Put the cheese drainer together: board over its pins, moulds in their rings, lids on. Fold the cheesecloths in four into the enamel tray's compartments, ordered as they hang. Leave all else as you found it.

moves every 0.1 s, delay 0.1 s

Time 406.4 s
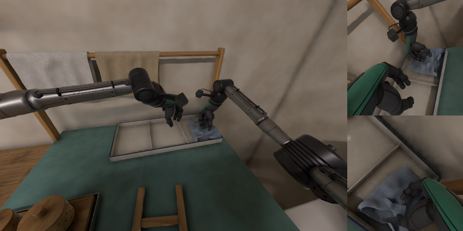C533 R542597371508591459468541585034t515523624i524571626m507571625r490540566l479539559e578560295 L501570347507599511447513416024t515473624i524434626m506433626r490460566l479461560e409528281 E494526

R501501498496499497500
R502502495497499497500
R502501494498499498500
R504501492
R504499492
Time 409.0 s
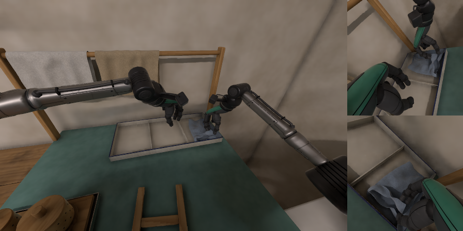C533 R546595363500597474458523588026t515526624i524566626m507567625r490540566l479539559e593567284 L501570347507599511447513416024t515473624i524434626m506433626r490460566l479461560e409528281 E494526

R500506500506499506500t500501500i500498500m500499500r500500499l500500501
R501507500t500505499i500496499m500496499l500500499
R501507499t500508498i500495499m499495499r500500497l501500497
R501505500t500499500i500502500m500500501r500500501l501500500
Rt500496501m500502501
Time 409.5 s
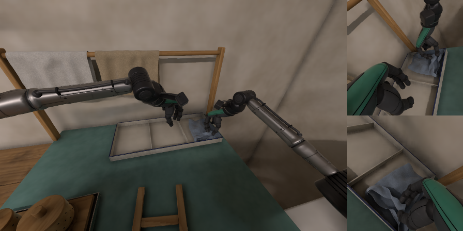C533 R547598364494598481455514588013t515534623i524561624m506563624r490540564l479539557e597570280 L501570347507599511447513416024t515473624i524434626m506433626r490460566l479461560e409528281 E494526

R500501500r500500502l500500502
Rr500500501l500500501
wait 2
Rt500503500i500497500m500497500
Rt500505500i500496500m500495500
Ri500496500
Rt500504500i500496500m500495500
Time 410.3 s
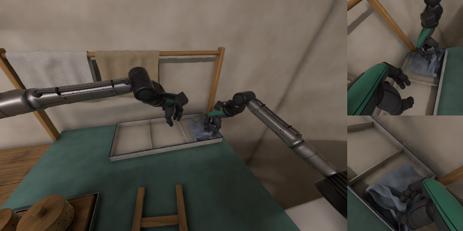C533 R547599364494598481456514588018t515530624i524563625m506563625r490540566l479539560e597570280 L501570347507599511447513416024t515473624i524434626m506433626r490460566l479461560e409528281 E494526

Rt500504500i500496500m500495500
Ri500495500m500495500
Rt500504500i500495500m500495500
Rt500504500i500495500m500495500
Rt500504500i500495500m500495500
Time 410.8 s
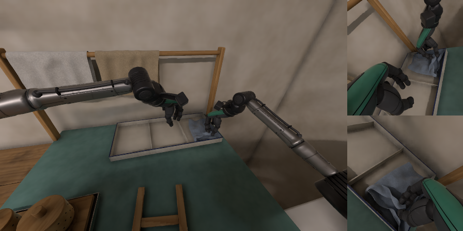C533 R547599364494598481456514588006t515535624i524557626m506556625r490540566l479539560e597570280 L501570347507599511447513416024t515473624i524434626m506433626r490460566l479461560e409528281 E494526

Rt500504500i500495500m500495500
Rt499504500i500494500m500494500
R500499500t500506500i500494499
R500498500m500497499
R500495499501500501500t500510497i498495498m499494497r500500499l500500499
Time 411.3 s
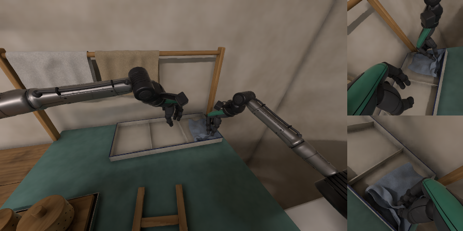C533 R547599364494598481456514588000t515537626i525552626m507551627r490540566l479539560e597570280 L501570347507599511447513416024t515473624i524434626m506433626r490460566l479461560e409528281 E494526

R500492498t500515495i497492497m499491495r500500497l500500497
R501490497500499500500l501500497
R502489497500499500500m499491496r500500497
R502491497r500500497l501501497
R501495498
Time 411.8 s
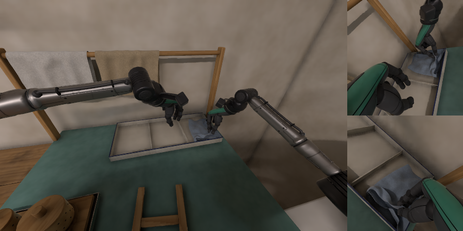C533 R547595363493598482455513588000t516537626i525551626m508550627r490540563l479539557e598569279 L501570347507599511447513416024t515473624i524434626m506433626r490460566l479461560e409528281 E494526

R501497499r500500497
Rr500500497l500500498
Rl500500498
Rr500501497l500500498
Rl500501498
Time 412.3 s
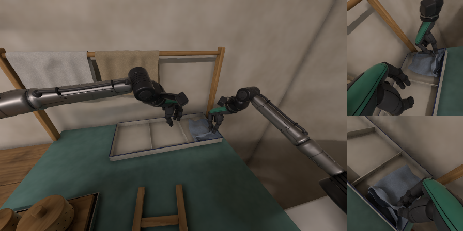C533 R547594363493598482455513588000t515537626i525550626m508550627r490540559l479540553e598569279 L501570347507599511447513416024t515473624i524434626m506433626r490460566l479461560e409528281 E494526

hold
Rr500501499
Rr499502499l500501499
hold
hold
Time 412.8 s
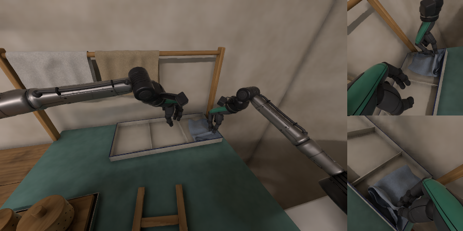C533 R547594363493598482455513588000t515537626i525550626m508549627r490541556l478541551e598569279 L501570347507599511447513416024t515473624i524434626m506433626r490460566l479461560e409528281 E494526

hold
Rr500501500
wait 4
R500499499
R500499498499499499500
R501500497497499499500
R501500497496498499500
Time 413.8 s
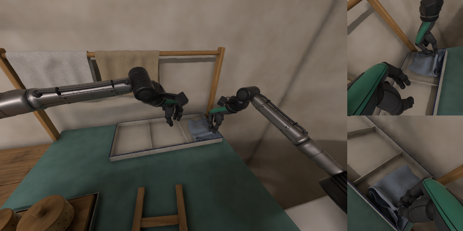C533 R547593362494598481454514588000t515537626i525550626m507549627r490543556l478542551e598569279 L501570347507599511447513416024t515473624i524434626m506433626r490460566l479461560e409528281 E494526

R501500497496498499500
R501500497497498499500
R502501496497499499500
R502502496497499499500
R502502497497499499500
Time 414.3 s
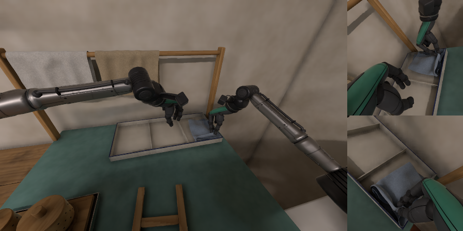C533 R548594360496597475452520585000t515537626i525550626m507549627r490543556l478542551e597568281 L501570347507599511447513416024t515473624i524434626m506433626r490460566l479461560e409528281 E494526

R501503497497498499500
R501502497
R500502497498499499500
R501502497498499499500
hold
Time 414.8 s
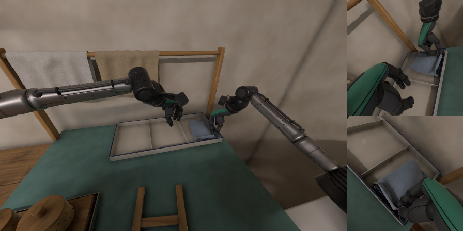C533 R549595359498596471451525583000t515537626i525550626m507549627r490543556l478542551e597568281 L501570347507599511447513416024t515473624i524434626m506433626r490460566l479461560e409528281 E494526

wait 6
R500500500
hold
R500501501
R499501503499500501500
R499501504
R499501504
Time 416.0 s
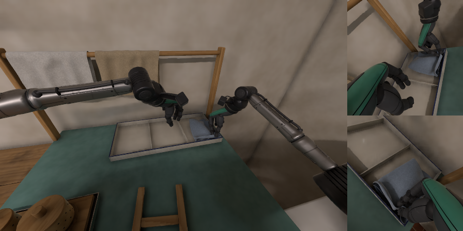C533 R549596359498595469450526583000t515538626i525550626m507549627r490543556l478542551e596568282 L501570347507599511447513416024t515473624i524434626m506433626r490460566l479461560e409528281 E494526

R499502503
R499501504
R499501504
R499501503
R499501502
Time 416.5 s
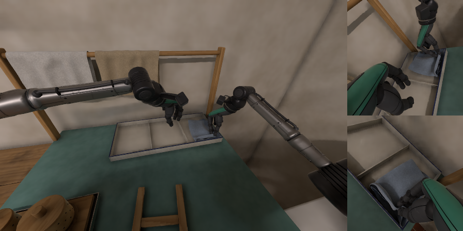C533 R548597361498595469450526583000t515538626i525550626m507549627r490543556l478542551e594567283 L501570347507599511447513416024t515473624i524434626m506433626r490460566l479461560e409528281 E494526

R500500501
hold
R501499500
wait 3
Rt501513496i498495498m498495497l500500501
Rt500505498i499502500m499502498r500498504l500500503
Rt500497499i500510501m499510499r500497508l501498506
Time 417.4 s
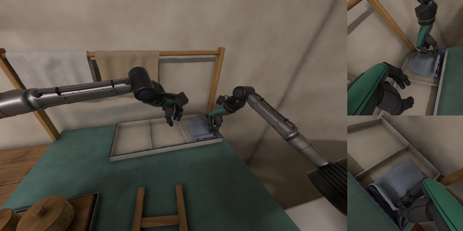C533 R549597362498595469450526583000t515538626i525550626m507549627r490543556l478542551e594567283 L501570347507599511447513416024t515473624i524434626m506433626r490460566l479461560e409528281 E494526

Rt500493499i500513501m500512499r500498506l501498505
Rt500491499i499512500m500512499
Rt500495500i499505499m500506500r500500502l500500502
Rm500502500r500500502l500500502
Ri500499499m500499500r500500502
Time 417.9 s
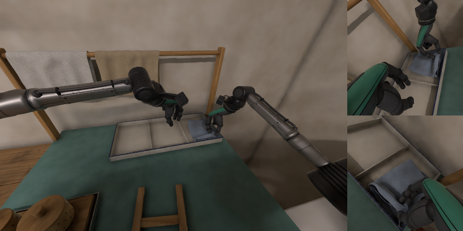C533 R549597362498595469450526583018t515531624i523564626m506563625r490540564l478540557e594567283 L501570347507599511447513416024t515473624i524434626m506433626r490460566l479461560e409528281 E494526

Ri500499500m500499500r500500502
Rl501500501
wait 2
Rt500506500i500495500m500495500l500499501 L500500500t500495500i500506500m500506500
L502501501
Rt500506500i500494500m500495500 L505503504502501499500t500495500i500507500m500506500
Rt500506500i500494500m500495500 L509506508503502497500t500495500i500507500m500506500
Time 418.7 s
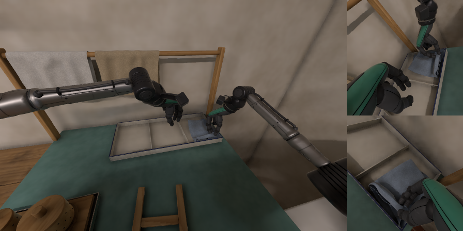C533 R549597362498595469450526583008t515536625i523558626m506558625r490540566l479539560e594567283 L501570347507599511447513416015t515469624i524439626m506438626r490460566l479461560e409528281 E494526

Rt500505500i500494500m500495500 L515511514505504496500t500496500i500507500m500506500e507508505
Rt500505500i500494500m500495500 L520514518507505495500t500496500i500507500m500506500e511511507
Rt500506500i500494499m500495500 L524518521509506494500t500495500i500506499m500506499e514516509
Ri500493499m500495500 L528520523509507493500t500495500m500505499e517521509
Rt500507499m500494499 L528523523509507493500t500495500e520523509
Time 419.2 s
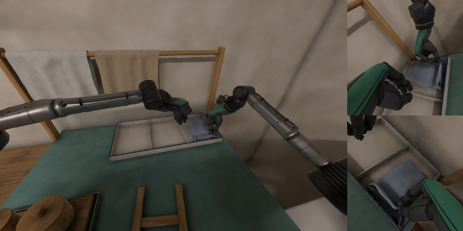C533 R549597362498595469450526583000t515540626i524552626m507553626r490540566l478539560e594567283 L511576356516596521442526423000t515463625i524448626m506447625r490460566l479461560e414532284 E494526

Rt500508497i498495498m499496498 L527522524509505493500t500496500m500499500e522522508
Rt501515495i498493497m499492496r500500497l501501498 L524525523507504495500t500495498i499503499m500502499r500500499l500500499
Rt501517495m499492496 L523526524505503496500t500491497i499505499m500504499r500500497l501500497
Rr500500497l501501497 L521525524
Rr500500497l501500497 L518524521m499504498r500500497
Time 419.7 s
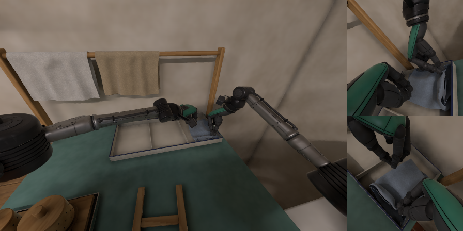C533 R549597362498595469450526583000t514540626i523544623m507551627r490540564l479540558e594567283 L524589368526592529439539431000t515458624i524450626m507450625r490460564l479461558e426543289 E494526

Rr500500497 L514519516501500499500m499504498r500500497l501500497
Rr500500497l500500498 L510513511t501494498i499502499m500503499
Rr500500497l500500498 L506507507t501493498i499502499m500503499r500500497
Rl500500498 L502503503501500500500t501494498m500502499r499499498l500499499
Rr500501497l500501498 L500501501t501494498
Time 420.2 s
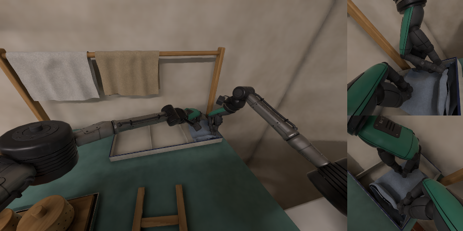C533 R549597362498595469450526583000t514541626i524544624m507551627r490540560l479540554e594567283 L530597375527592530439540431000t515459624i523452625m506450625r491460560l480461555e437548290 E494526

Rl500501498 Lt501494498r499499501l499499500
Rl500501498 Ll500500501
Rr500501499 Lt501493498r500499501l500500501
Rl500501499
Rr500501499
Rr499501499
Rr499501499 L500500500
L500502500
L500503499
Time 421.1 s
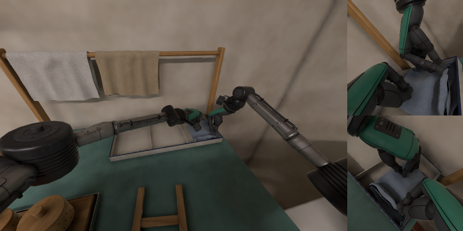C533 R549597362498595469450526583000t514541626i524544624m507551627r490542556l478542551e594567283 L530597375527591530439541432000t514459625i523452625m506451625r490459561l478460555e438548290 E494526

L500503499r500500501
L500503500t501490497i499504499m500504499r500500499l500499499
L500503500r500499497l501499498
L500503500
L499503500m499504498r500499497l500499498
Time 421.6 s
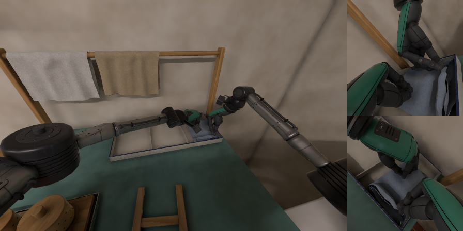C533 R549597362498595469450526583000t514541626i524544624m507551627r490542556l478542551e594567283 L530599375527591530439540432000t515459624i524452625m507451625r490459560l478459554e438550290 E494526

L499503500r500499498l500500498
L499503500r500499498l500499498
L500503500t501491497
L500504500
L500503499
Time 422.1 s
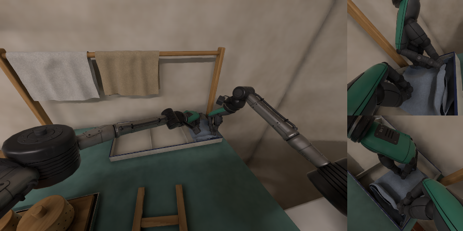C533 R549597362498595469450526583000t514541626i524544624m507551627r490542556l478542551e594567283 L529600375527591530439541432000t515458624i524452625m506451625r490457556l478458551e438550290 E494526

hold
L500500500
hold
hold
hold
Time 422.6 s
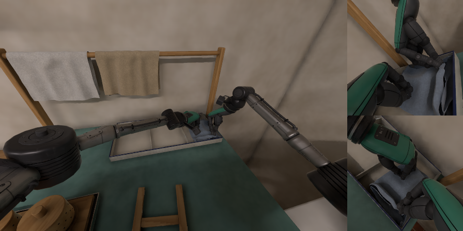C533 R549597362498595469450526583000t514541626i524544624m507551627r490542556l478542551e594567283 L529601375527591530439540432000t515458624i524451625m506451625r490457556l478458551e438551290 E494526

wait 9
L499500501
L499500503
L498500504
L499501505
L498501505
L498500505
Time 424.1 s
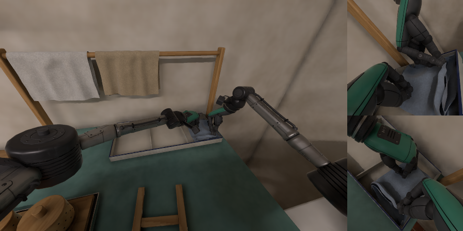C533 R549597362498595469450526583000t514541626i524544624m507551627r490542556l478542551e594567284 L529601376527591530439541432000t515458624i524451625m506451625r490457556l478458551e439550290 E494526

L498500505
L498501505
L499501505
L498500505
hold
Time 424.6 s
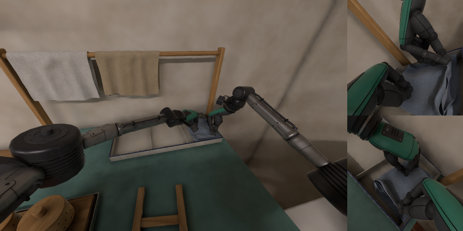C533 R549597362498595469450526583000t514541626i524544624m507551627r490542556l478542551e594567284 L528601379527591530439540432000t515458624i524451625m506451625r490457556l478458551e441550291 E494526

hold
hold
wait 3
R501500499
hold
R501500498
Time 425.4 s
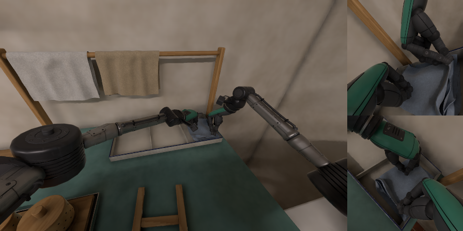C533 R549597362498595469450526583000t514541626i524544624m507551627r490542556l478542551e594567283 L528601379527591530439540432000t515458624i524451625m506451625r490457556l478458551e441550290 E494526

R501501497
R501501497
R501501497
R501501497
R501501497
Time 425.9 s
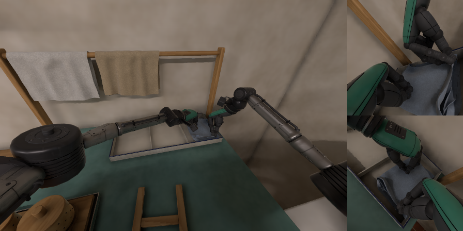C533 R549598361498595469450526583000t514541626i524545624m507551627r490542556l478542551e595568282 L528601379527591530439540432000t515458624i524451625m506451625r490457556l478458551e441550290 E494526

R501501497
R501501497
hold
R501500498
hold
